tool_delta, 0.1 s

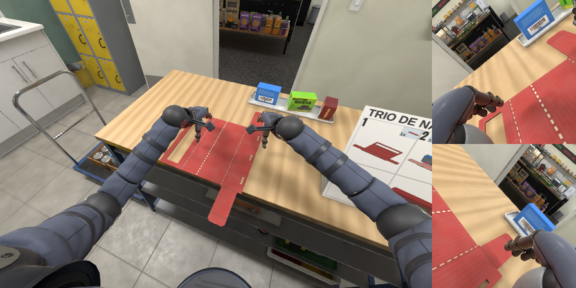R 185 509 505, 0 97 25, -3 -25 97, 96, tips 15 -12 123, 21 106 124, 4 106 125, -13 107 122, -28 104 102. L -50 508 531, 9 97 22, -36 23 -90, 96, tips 15 12 123, 21 -106 124, 4 -106 125, -13 -107 122, -28 -104 102. Base. Head 10 49. Camera 1463, 0 75 66, 100 0 0

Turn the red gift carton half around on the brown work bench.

R527445483501500500500t500500501i500500500m500500500r500500500l500500500 L511441511501500500500t500500500m500500500 B500500500 E500500
